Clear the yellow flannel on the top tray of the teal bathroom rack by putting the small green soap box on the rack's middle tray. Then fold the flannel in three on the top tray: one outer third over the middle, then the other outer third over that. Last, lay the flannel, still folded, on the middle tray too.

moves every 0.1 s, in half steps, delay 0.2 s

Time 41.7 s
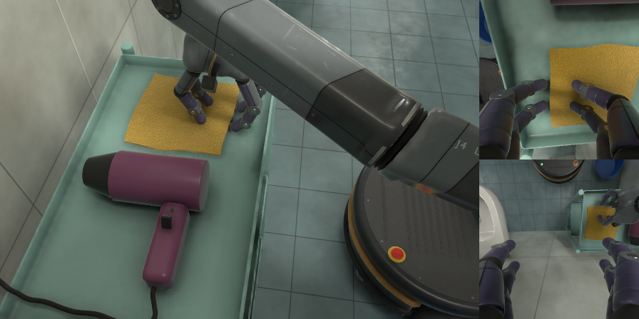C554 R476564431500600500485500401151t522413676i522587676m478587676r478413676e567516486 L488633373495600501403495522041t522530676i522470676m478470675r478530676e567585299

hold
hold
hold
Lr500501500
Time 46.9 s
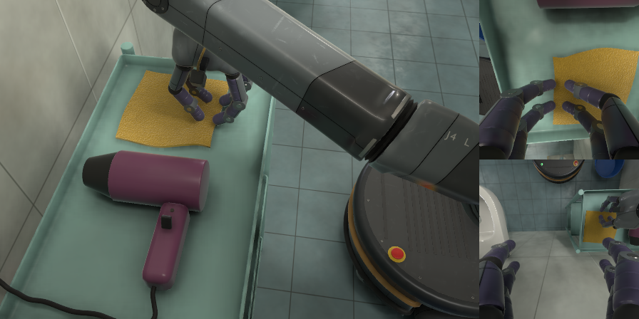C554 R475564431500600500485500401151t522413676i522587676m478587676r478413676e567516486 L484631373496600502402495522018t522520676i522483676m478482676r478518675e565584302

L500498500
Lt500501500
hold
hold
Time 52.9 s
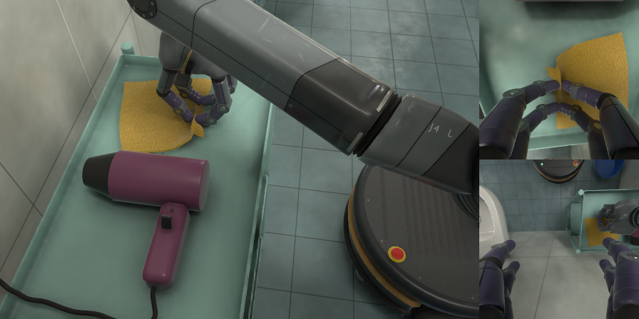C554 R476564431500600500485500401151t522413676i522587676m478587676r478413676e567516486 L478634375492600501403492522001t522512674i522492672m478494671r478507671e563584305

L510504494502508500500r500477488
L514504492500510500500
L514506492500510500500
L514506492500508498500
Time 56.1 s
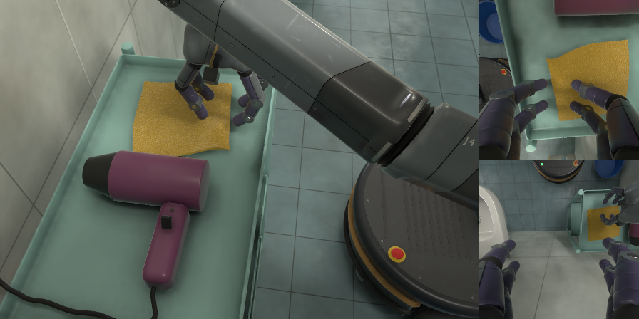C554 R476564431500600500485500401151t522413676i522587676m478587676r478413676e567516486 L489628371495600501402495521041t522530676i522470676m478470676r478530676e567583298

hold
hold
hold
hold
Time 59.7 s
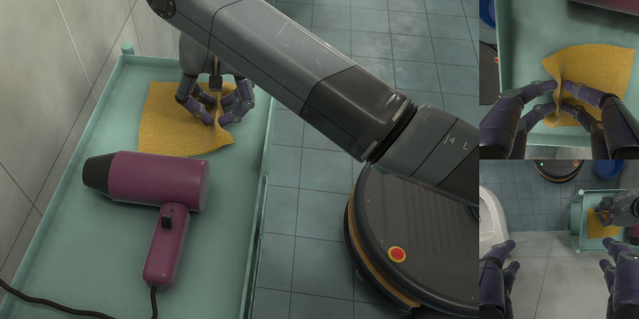C554 R476564431500600500485500401151t522413676i522587676m478587676r478413676e567516486 L486634374495600501400495502008t522514673i522488672m478487673r478513673e566586302

L496504500500500502500t500503502m500498501r500503502
Lt500499500i500505499m500505499r500497500
L498506498t500496499i500508498m500507498r500494499
Lt500497499i500506498m500506498r500495498
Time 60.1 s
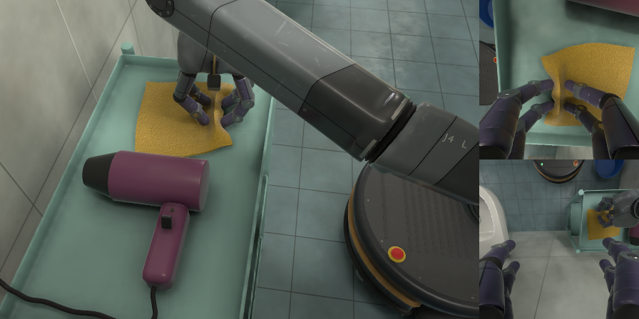C554 R476564431500600500485500401151t522413676i522587676m478587676r478413676e567516486 L485634374494600501400494502017t522518675i522481675m478482675r478518675e566586302

Lt500499500i500502500m500502500r500498500
Li500499501r500501501
Lt500501501i500498501m500498501r500502501
L500504500t500499500i500502500m500502500r500499500
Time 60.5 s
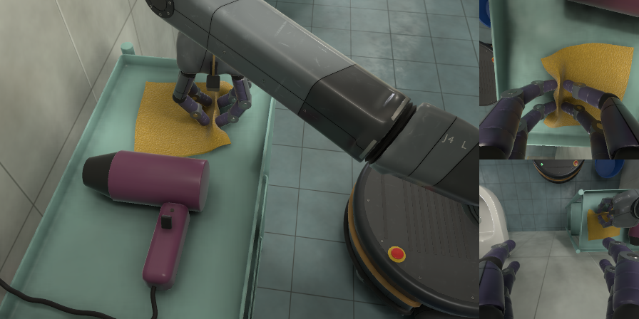C554 R476564431500600500485500401151t522413676i522587676m478587676r478413676e567516486 L485634374493600501400493502008t522515674i522488674m478487674r478513674e566586302

L498504500t500495499i500507498m500507498r500494498
L498502500t500490496i500515494m500515494r500486495
Lt500483493i500524488m500524488r500476489
Lt500480490i500527485m500528484r500472485
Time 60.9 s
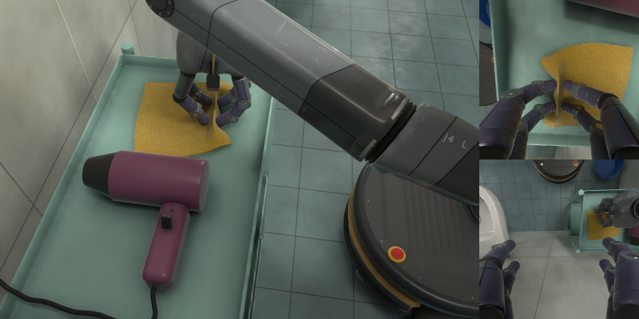C554 R476564431500600500485500401151t522413676i522587676m478587676r478413676e567516486 L485634374493600501400493502006t522514674i522488674m478488674r478513674e565586302

Lr500472485
L498496498500500498500i500527485
L492480498500500494500t500481491m500528485
L484464500500500490500
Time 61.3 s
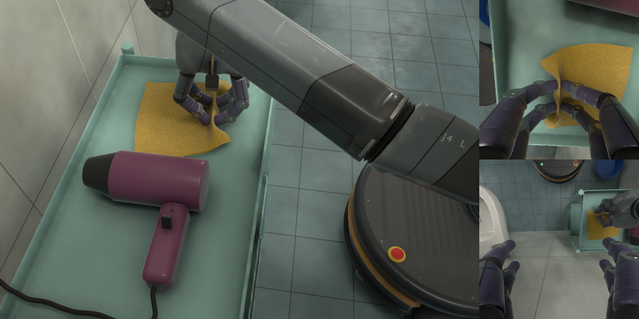C554 R476564431500600500485500401151t522413676i522587676m478587676r478413676e567516486 L485634374494600501400494502001t522512674i522491673m478490674r478511673e565586302

L480456502500500486500
L478462502500500482500r500472485
L476472501500500482500
L478480500500500482500
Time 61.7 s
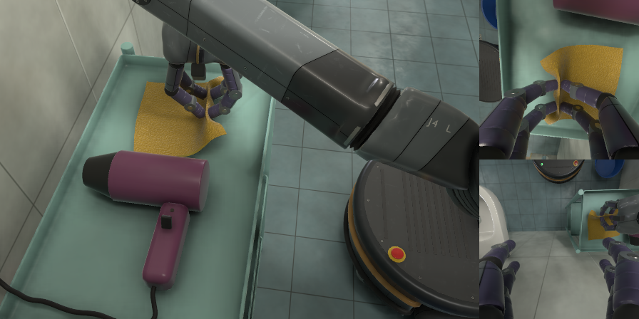C554 R476564431500600500485500401151t522413676i522587676m478587676r478413676e567516486 L482627374501600500400501502001t522511674i522491673m478490674r478511673e561583306

L480488500500500482500
L478494500500500482500t500481491
L478498500498500482500
L478502500498500484500
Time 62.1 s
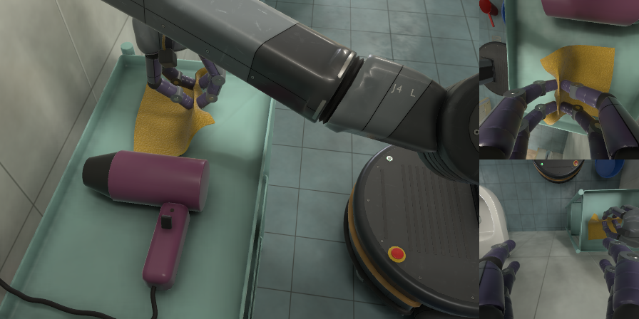C554 R475564431500600500485500401151t522413676i522587676m478587676r478413676e567516486 L478623374515599500401515502001t522511674i522491673m478490674r478510673e554578316

L478504500500500484500m500529484
L478506500500500482500i500528484r500472485
L478508500500500484500
L474512503500500486500
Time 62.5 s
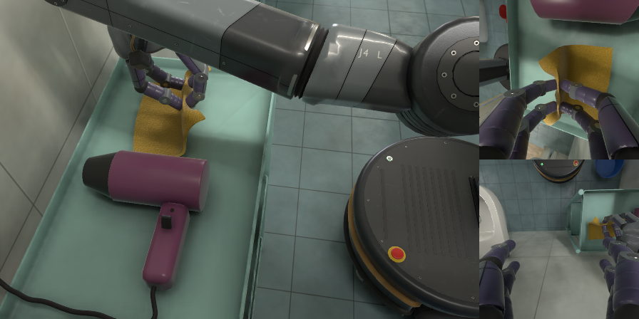C554 R475564431500600500485500401151t522413676i522587676m478587676r478413676e567516486 L473623374529596500404529502000t522510674i522491674m478490674r478510673e548572327

L474512501500500488500
L482512500498500492500
L496510500498500494500
L500506500
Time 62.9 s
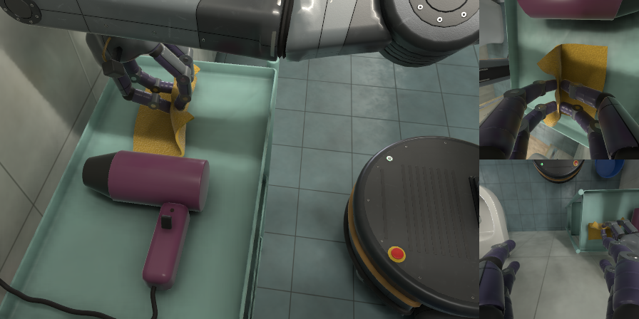C554 R475564431500600500485500401151t522413676i522587676m478587676r478413676e567516486 L468625374541591500409541502000t522510674i522490674m478490674r478510673e543560344

hold
hold
hold
L500500500
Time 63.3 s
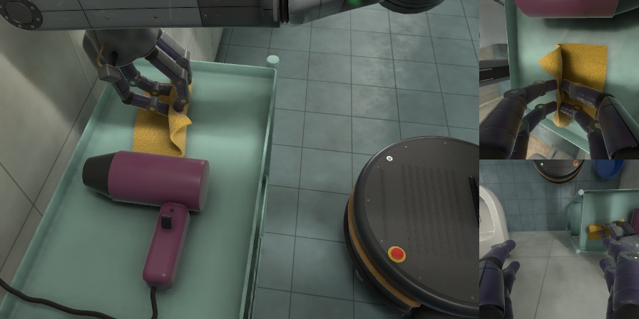C554 R476564431500600500485500401151t522413676i522587676m478587676r478413676e567516486 L468627374544590500410544501000t522510674i522490674m478490674r478509673e542554353

hold
L498498498500500502500t500483491i500527485m500527485r500474486
L492496498500500506500t500491495i500516492m500517492r500485493
L496502500500500508500t500505501i500497500m500498500r500503501e499520460
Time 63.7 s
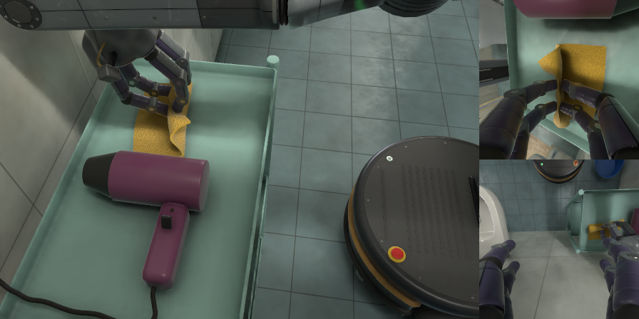C554 R476564431500600500485500401151t522413676i522587676m478587676r478413676e567516486 L468627374544590499410544501000t522510674i522490674m478490674r478509673e542554352

L500504502500500508500t500511502i500488502m500489502r500512503e501522456
L500504502500500508500t500512502i500487502m500488502r500513503
L494500500500500512500t500512502i500486502m500486502r500515502
L488498500502500514500t500506501i500493501m500492501r500507501
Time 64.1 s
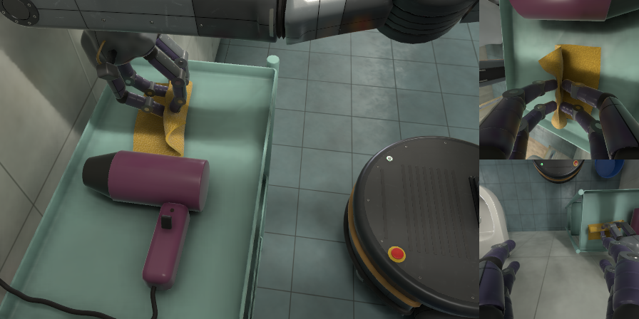C554 R475564431500600500485500401151t522413676i522587676m478587676r478413676e567516486 L467627374539592499408539502008t522514674i522487674m478487674r478513674e543558345

L486496500502500516500t500505500i500494500m500494500r500506500
L486494500500500518500t500505500i500494500m500495500r500505500
L482490498500500520500
L480488498500500520500m500497500
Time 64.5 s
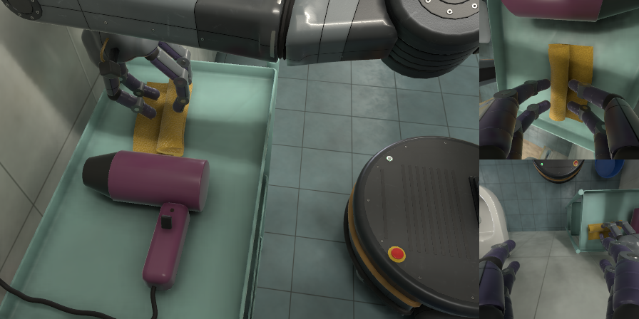C554 R476564431500600500485500401151t522413676i522587676m478587676r478413676e567516486 L464627374529596500404529502031t522526676i522475676m478474676r478526676e544562336

L478486500500500522500
L478484500500500520500
L478484500500500518500
L482486502502500514500
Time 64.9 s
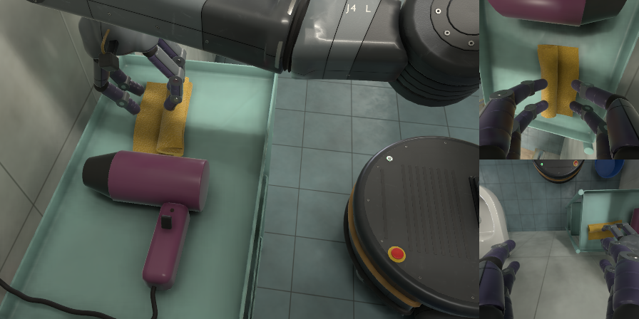C554 R476564431500600500485500401151t522413676i522587676m478587676r478413676e567516486 L459624374514599499401514502041t522530676i522470676m478470676r478530676e545563328

L492492500
L498496500500500502500
L500500500
hold
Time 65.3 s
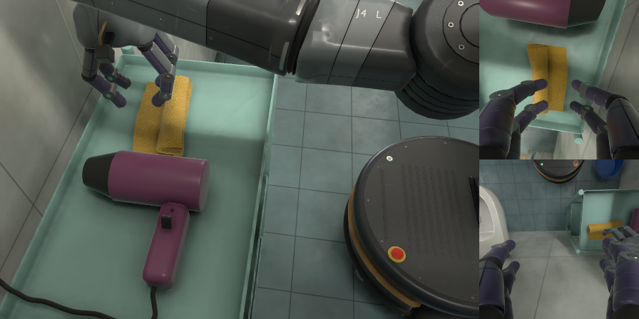C554 R476564431500600500485500401151t522413676i522587676m478587676r478413676e567516486 L455622374504600500400504502041t522530676i522470676m478470676r478530676e546563325

hold
L508500498500500504500
L520500498500500512500
L532500495500500516500
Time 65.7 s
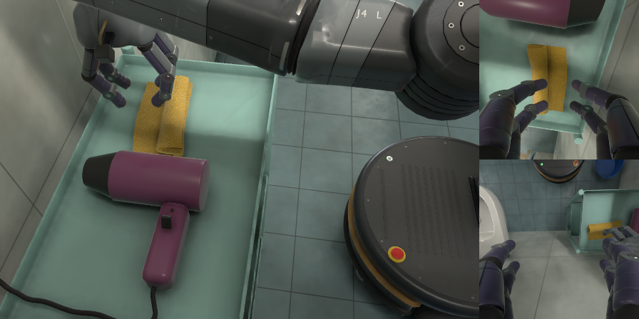C554 R476564431500600500485500401151t522413676i522587676m478587676r478413676e567516486 L455622374504600500400504502041t522530676i522470676m478470676r478530676e546563325

L538500495500500518500
L538500495500500520500
L536500497500500520500
L536502497500500518500
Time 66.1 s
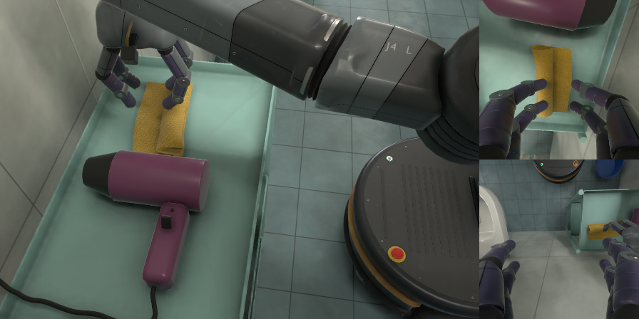C554 R476564431500600500485500401151t522413676i522587676m478587676r478413676e567516486 L461622374492600500400492502041t522530676i522470676m478470676r478530676e552567312

L536504497502500516500
L532516497502500516500
L524532497500500516500
L508532500500500510500
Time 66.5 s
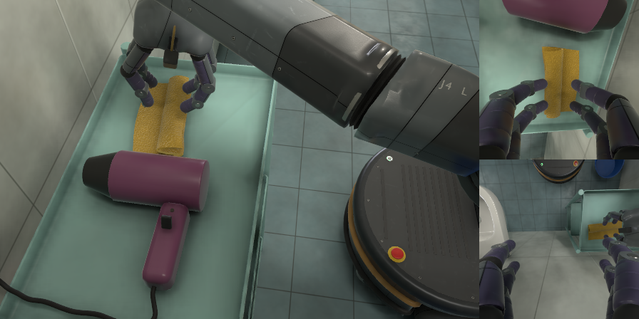C554 R476564431500600500485500401151t522413676i522587676m478587676r478413676e567516486 L468622373477597500403477502041t522530676i522470676m478470676r478530676e559570300

L488520500500500504500
L478510498
L478504500
L480500500
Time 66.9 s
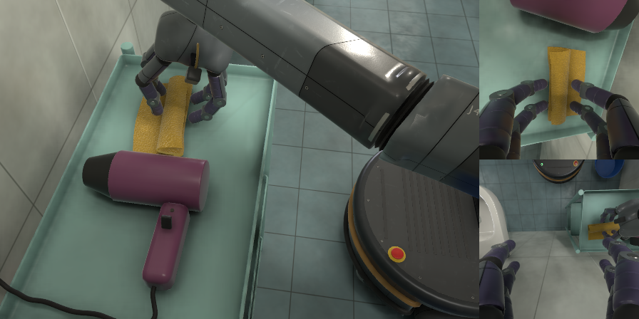C554 R476564431500600500485500401151t522413676i522587676m478587676r478413676e567516486 L470628373469595501405469502041t522530676i522470676m478470676r478530676e563572295

L482498500
L480498498
L480500500
L480500500
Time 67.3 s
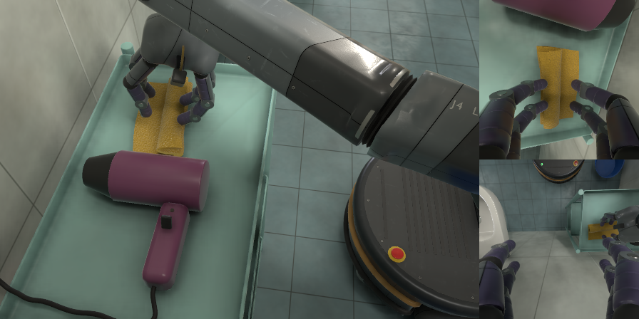C554 R476564431500600500485500401151t522413676i522587676m478587676r478413676e567516486 L465628373470595501405470502041t522530676i522470676m478470676r478530676e561572298

L480500500
L486498500
hold
hold
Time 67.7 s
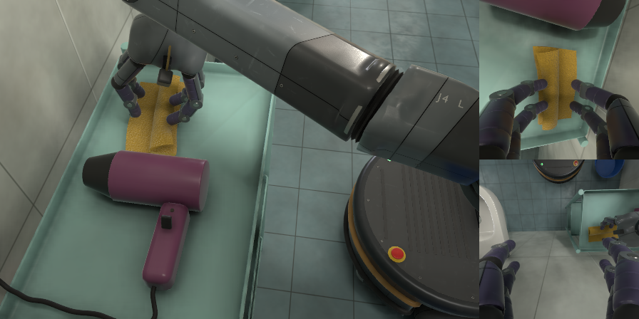C554 R476564431500600500485500401151t522413676i522587676m478587676r478413676e567516486 L460628373470595501405470502041t522530676i522470676m478470676r478530676e559572301

hold
hold
hold
hold
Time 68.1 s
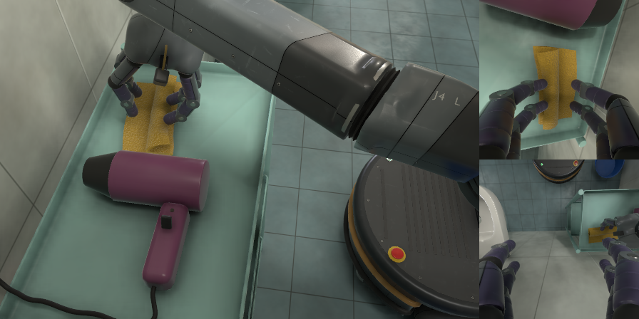C554 R476564431500600500485500401151t522413676i522587676m478587676r478413676e567516486 L460628373469595501405469502041t522530676i522470676m478470676r478530676e559572301

L500500500
hold
hold
hold
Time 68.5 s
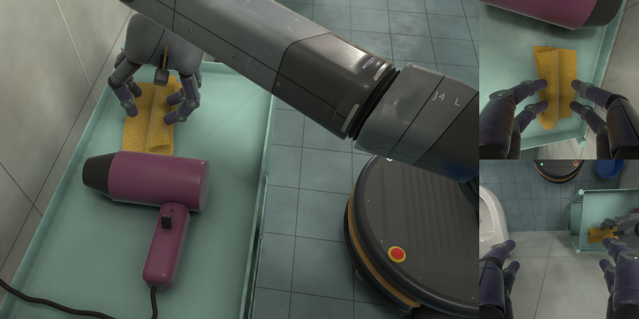C554 R476564431500600500485500401151t522413676i522587676m478587676r478413676e567516486 L460628373469595501405469502041t522530676i522470676m478470676r478530676e559572301

hold
hold
hold
hold
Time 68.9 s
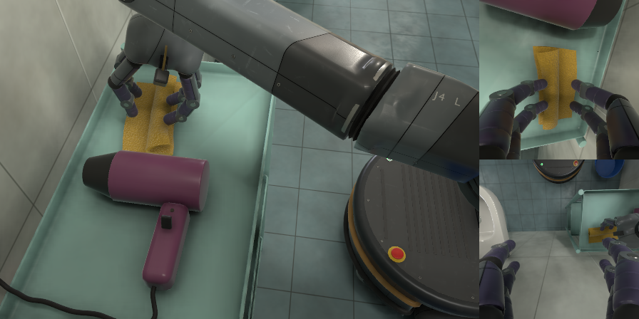C554 R476564431500600500485500401151t522413676i522587676m478587676r478413676e567516486 L460628373469595501405469502041t522530676i522470676m478470676r478530676e559572301

hold
hold
hold
hold
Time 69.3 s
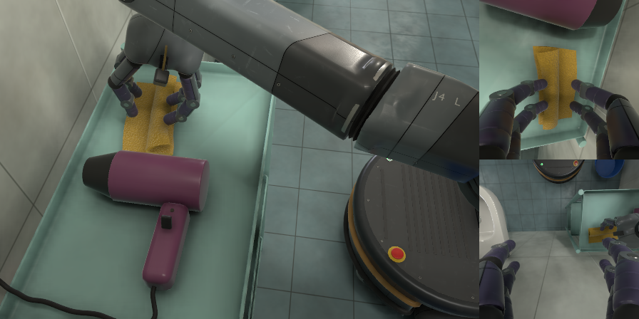C554 R476564431500600500485500401151t522413676i522587676m478587676r478413676e567516486 L460628373469595501405469502041t522530676i522470676m478470676r478530676e559572301

hold
hold
hold
hold
